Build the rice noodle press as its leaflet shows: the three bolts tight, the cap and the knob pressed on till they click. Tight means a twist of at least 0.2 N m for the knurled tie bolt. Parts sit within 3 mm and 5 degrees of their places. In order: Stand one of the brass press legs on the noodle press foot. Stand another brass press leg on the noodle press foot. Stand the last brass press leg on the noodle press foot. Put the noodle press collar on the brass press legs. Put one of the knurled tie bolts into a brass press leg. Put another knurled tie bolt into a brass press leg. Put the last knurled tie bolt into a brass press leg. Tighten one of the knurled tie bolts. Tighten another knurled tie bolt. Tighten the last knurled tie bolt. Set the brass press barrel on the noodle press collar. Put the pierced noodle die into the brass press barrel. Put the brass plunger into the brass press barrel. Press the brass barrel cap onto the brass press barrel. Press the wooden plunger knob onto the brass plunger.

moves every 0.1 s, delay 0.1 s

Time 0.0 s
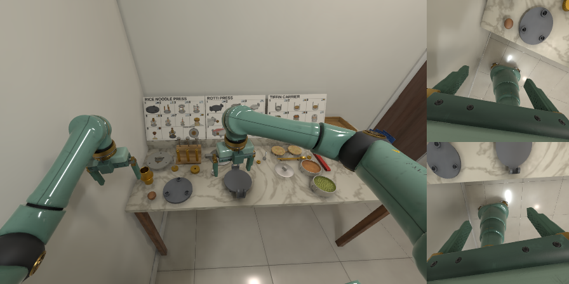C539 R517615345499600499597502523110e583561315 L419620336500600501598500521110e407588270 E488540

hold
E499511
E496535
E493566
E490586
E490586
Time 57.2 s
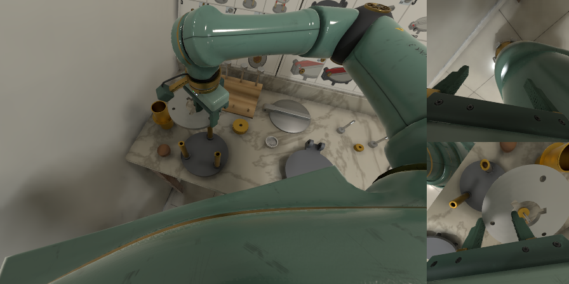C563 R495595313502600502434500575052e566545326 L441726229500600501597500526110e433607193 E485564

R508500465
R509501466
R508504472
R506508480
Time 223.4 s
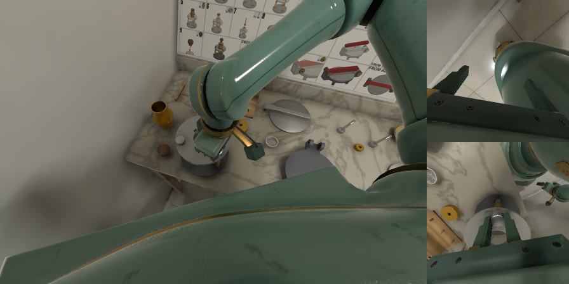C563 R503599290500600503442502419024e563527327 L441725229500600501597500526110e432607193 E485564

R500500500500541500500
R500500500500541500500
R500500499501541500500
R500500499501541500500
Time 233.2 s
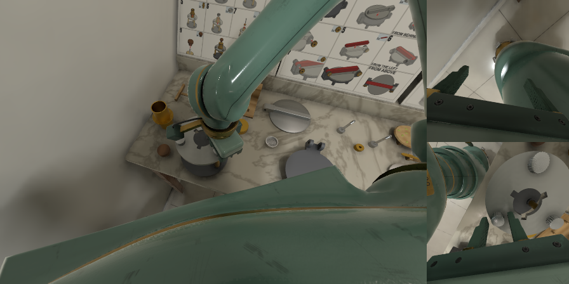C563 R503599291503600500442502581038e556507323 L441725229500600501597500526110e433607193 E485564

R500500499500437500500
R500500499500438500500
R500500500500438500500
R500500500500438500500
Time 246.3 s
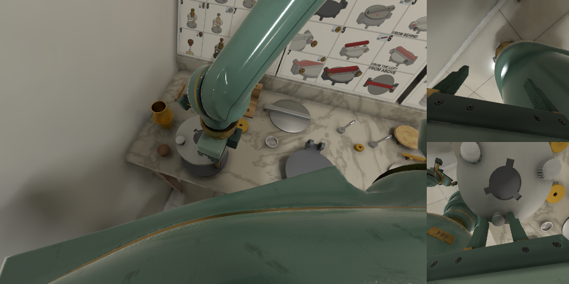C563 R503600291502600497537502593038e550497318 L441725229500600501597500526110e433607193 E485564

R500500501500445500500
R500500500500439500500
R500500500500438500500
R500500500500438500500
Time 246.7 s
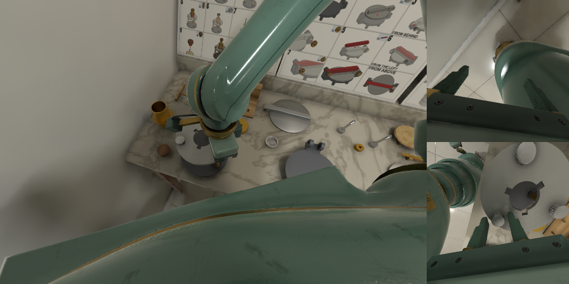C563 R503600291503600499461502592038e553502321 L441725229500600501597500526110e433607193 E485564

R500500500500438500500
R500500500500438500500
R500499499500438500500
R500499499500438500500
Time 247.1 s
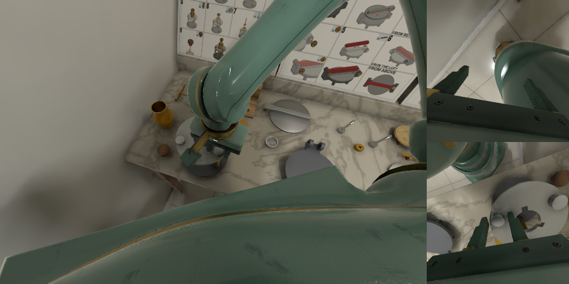C563 R503600290503600502404502527038e556509323 L441725229500600501597500526110e433607193 E485564

R500500500500438500500
R500500501500438500500
R500500500500439500500
R499500499500439500500
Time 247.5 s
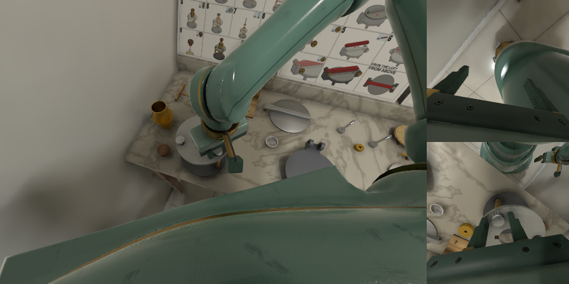C563 R503600290501600503419502441038e560516325 L441725229500600501597500526110e433607193 E485564

R499500499500452500500
R500500500500475500500
hold
hold
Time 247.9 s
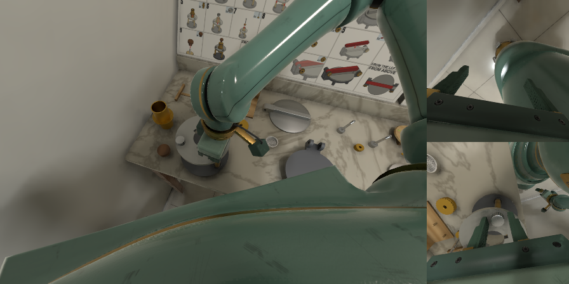C563 R503600290499600503462502407038e562521326 L441725229500600501597500526110e433607193 E485564

hold
hold
R500500500500500500495
hold
R500499500500500500495
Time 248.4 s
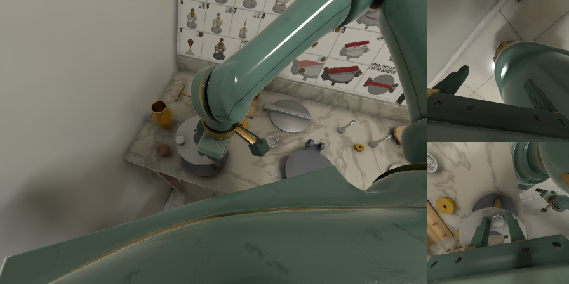C563 R503600290499600503462502407033e562521326 L441725229500600501597500526110e433607193 E485564

hold
R500500500501500500495
hold
R500500500500500500495
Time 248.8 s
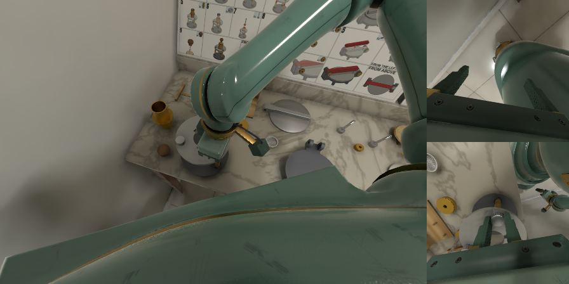C563 R503600290499600504462503407025e562521326 L441725229500600501597500526110e433607193 E485564

hold
R500500500500500500495
R500500500500500500504
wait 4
R500500500500509500500
R501500500500525500500
R501500500500537500500
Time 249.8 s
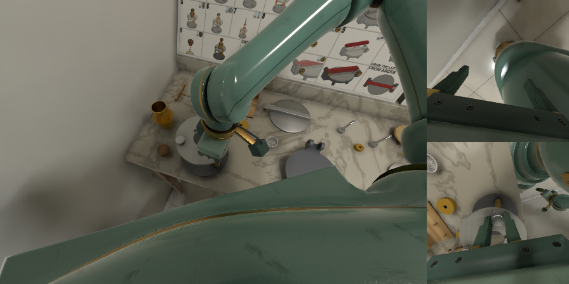C563 R503600290499600504458503409024e561521326 L441725229500600501597500526110e433607193 E485564

R501500500500541500500
R500500499500542500500
R500500499500541500500
R500500499501541500500
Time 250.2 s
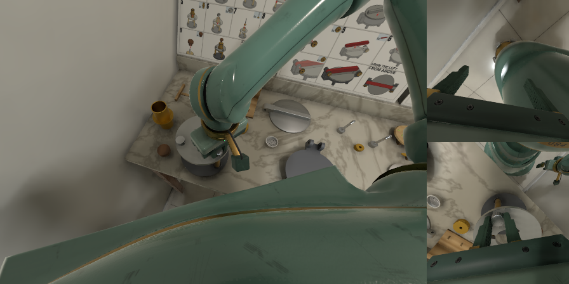C563 R503600290501600503416503446024e560516325 L441725229500600501597500526110e433607193 E485564

R500500500501541500500
R500499500500541500500
R500499500500541500500
R500499500500542500500
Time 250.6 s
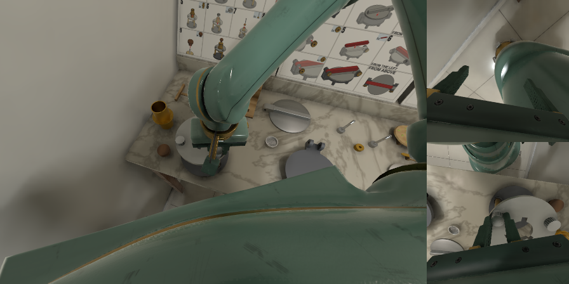C563 R503600290503600503400503502024e557511324 L441725229500600501597500526110e433607193 E485564

R500499499500541500500
R500499499500541500500
R500499499500541500500
R500499499500541500500
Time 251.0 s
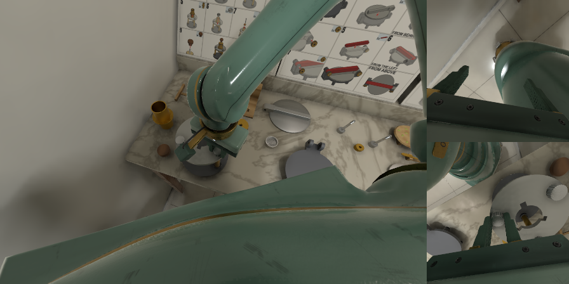C563 R503600291504600501419503558024e555506322 L441725229500600501597500526110e432607193 E485564

R500499499501541500500
R500499499501541500500
R500499500500541500500
R500499500500541500500
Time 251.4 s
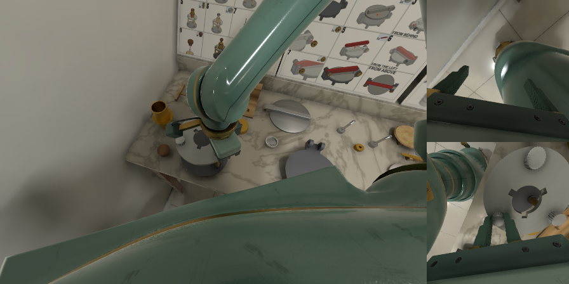C563 R503600291504600499465502594024e552502320 L441725229500600501597500526110e433607193 E485564

R500499500500541500500
R500499500500542500500
R500499500500533500500
R500499500500516500500
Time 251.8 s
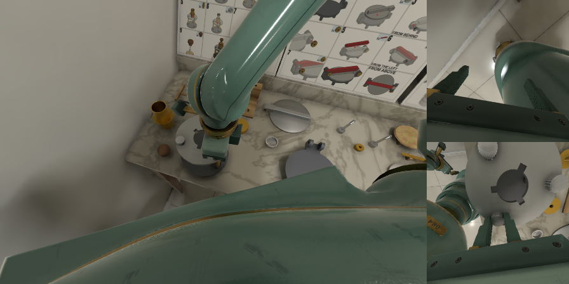C563 R503600291502600497531502595024e550496317 L441725229500600501597500526110e433607193 E485564

hold
hold
R500500500500500500515
R500500500500500500514
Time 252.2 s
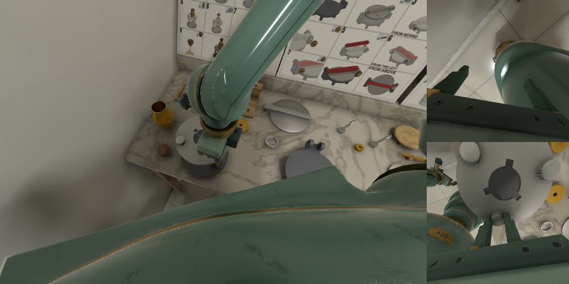C563 R503600291502600497538502592024e550496317 L441725229500600501597500526110e433607193 E485564

hold
hold
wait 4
R500499500501500501500
R500500500502500501500
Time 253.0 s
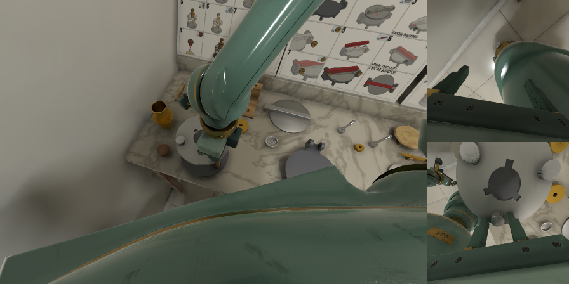C563 R503600291502600497538502592038e550496317 L441725229500600501597500526110e433607193 E485564

R500500500
hold
hold
R500500500500487500500
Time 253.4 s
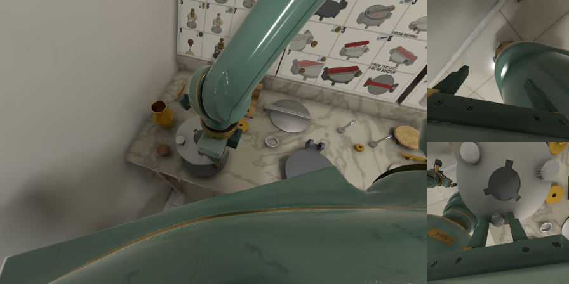C563 R503600291501600499538501593038e549495317 L441725229500600501597500526110e433607193 E485564

R500500500500463500500
R500499500499445500500
R501500499499439500500
R500500499500438500500
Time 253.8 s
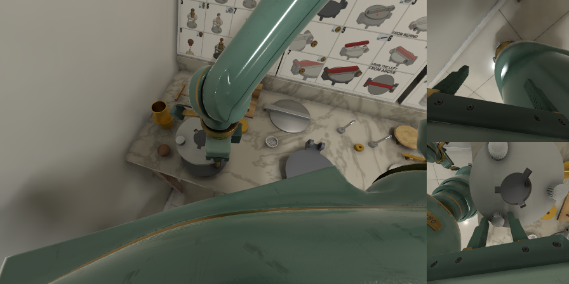C563 R503600291502600499494501600038e552499319 L441725229500600501597500526110e433607193 E485564

R500500499500437500500
R500499500500437500500
R500500500500438500500
R500500500500439500500
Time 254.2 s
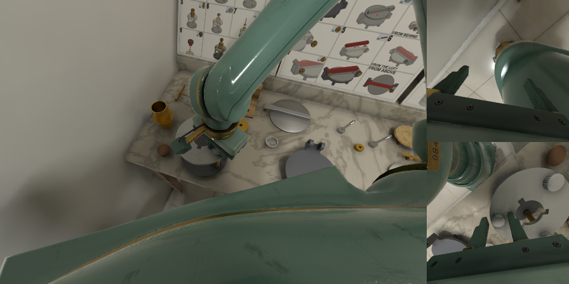C563 R503600290502600500418502557038e556506322 L441725229500600501597500526110e433607193 E485564

R500500500500438500500
R500500499500438500500
R500500499500439500500
R500500500500438500500
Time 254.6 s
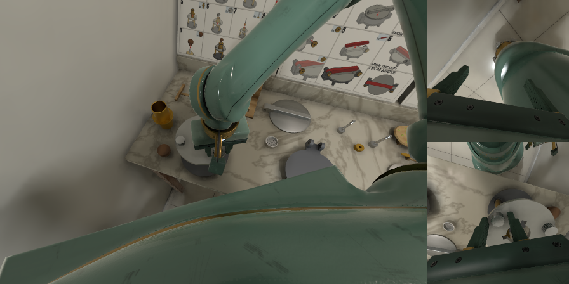C563 R503600290502600502404502472038e559513325 L441725229500600501597500526110e433607193 E485564

R500500500500438500500
R500500500500451500500
R500499500500475500500
hold
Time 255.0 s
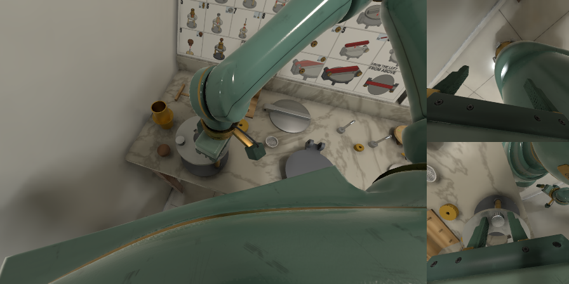C563 R503600290500600502457502410038e561520326 L441725229500600501597500526110e433607193 E485564

hold
hold
hold
R500500500500500500495
hold
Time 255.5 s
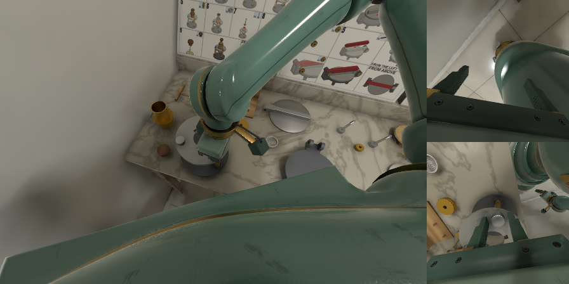C563 R503600290500600502462502407038e561520326 L441725229500600501597500526110e433607193 E485564

R500500499500500500495
hold
R500500499500500500495
hold
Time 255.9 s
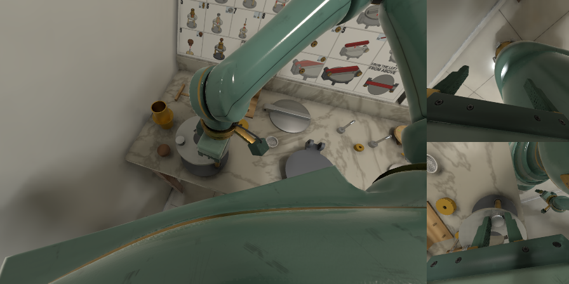C563 R503600290500600502462502407028e561520326 L441725229500600501597500526110e433607193 E485564

R500500500500500500495
hold
R500500500500500500495
R500500500500500500504
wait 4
R500500500500509500500
R500500500500525500500
